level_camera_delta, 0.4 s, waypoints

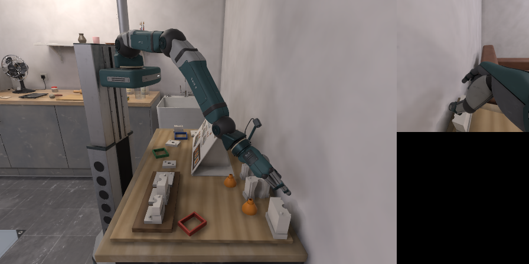R 249 349 510, 75 66 -2, -2 0 -100, 40, tips 15 9 124, 15 84 125, 6 44 74. Base. Camera 528, 1 36 93, 100 -2 0

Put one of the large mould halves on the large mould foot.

R500556500500500500500t500500500i500500500m500500500 B500500500
